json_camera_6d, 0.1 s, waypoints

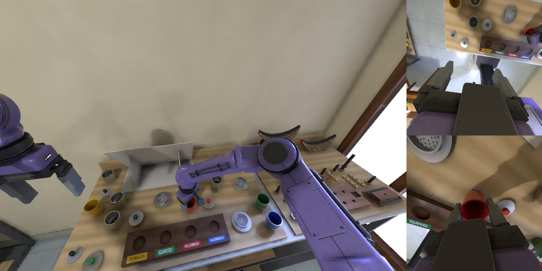R -65 323 669, 0 81 58, 63 -45 63, 59. L -356 135 335, 0 81 58, 98 -10 14, 94. Base. Camera 717, 0 -81 -58
{"right": {"position": [-0.065, 0.323, 0.669], "rotation": [-0.774, -0.367, 0.515, 0.633, -0.451, 0.629], "gripper": 0.059}, "left": {"position": [-0.356, 0.135, 0.335], "rotation": [-0.177, -0.571, 0.802, 0.984, -0.103, 0.143], "gripper": 0.094}, "base": [0.000, 0.000, 0.000]}

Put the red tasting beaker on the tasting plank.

{"right": {"position": [-0.065, 0.325, 0.670], "rotation": [-0.767, -0.375, 0.521, 0.642, -0.447, 0.623], "gripper": 0.046}, "left": {"position": [-0.356, 0.135, 0.336], "rotation": [-0.177, -0.571, 0.801, 0.984, -0.102, 0.144], "gripper": 0.094}, "base": [0.000, 0.000, -0.001]}
